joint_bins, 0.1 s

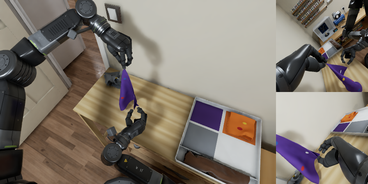R joints 41 5 -77 111 -37 -98 152, 460 77 988, 80 54 -28, 56 -83 0, 17, tips 16 32 123, 24 65 125, 6 64 125, -10 40 65, -22 39 59. L joints -67 146 81 58 152 -84 -69, 530 145 1198, -3 -26 -97, 10 96 -26, 0, tips 12 -40 125, 24 -48 125, 6 -48 125, -10 -43 56, -22 -42 51. Torso joints 311. Base. Camera 182 -123 1613, 50 31 -81, 47 -88 -5

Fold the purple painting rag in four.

123 121 132 121 121 129 128 28 128 131 127 128 126 128 128 127 128 128 128 125 129 128 127 128 128 128 128 128 128 128 0 128 128 128 128 128 128 128 128 128 128 128 128 128 128 128 128 128 128 128
